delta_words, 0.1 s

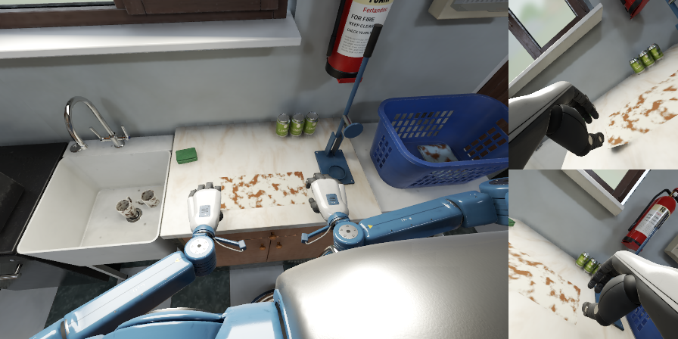R 224 780 424, -4 86 51, -7 -51 86, 34, tips 22 39 177, 30 94 178, 6 94 178, -18 95 173, -39 97 155. L -142 785 388, -5 86 51, 8 51 -86, 34, tips 21 -39 177, 30 -94 178, 6 -94 178, -18 -95 173, -39 -98 155. Camera 1791, 0 82 57, 100 0 0

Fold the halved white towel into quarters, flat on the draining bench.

R left 1 up 19 away 18 tipnear 9 tipright 1 open 1t500500500m500501500r500500500l500500500 L up 19 away 18 tipnear 10 tipright 1 open 1t500500500i500500500m500500500l500500500
